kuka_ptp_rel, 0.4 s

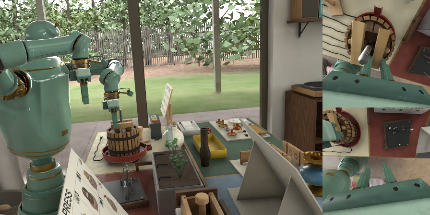R joints 137 58 -112 112 152 -116 60, 419 -286 1133, -1 0 -100, 49 -87 0, 36. L joints 101 -4 -97 77 126 -101 134, 454 -88 977, 1 0 -100, 38 -92 0, 23. Torso joints 319. Base. Camera 902 -1310 1332, -18 96 -22, 98 17 -7

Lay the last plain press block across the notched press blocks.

R: PTP_REL {A1 0.06, A2 0.10, A3 -0.01, A4 0.10, A5 0.01, A6 -0.02, A7 0.02}
L: PTP_REL {A1 0.08, A2 0.10, A3 -0.03, A4 0.23, A5 -0.05, A6 0.12, A7 0.20}
L: GRIP(38.5)
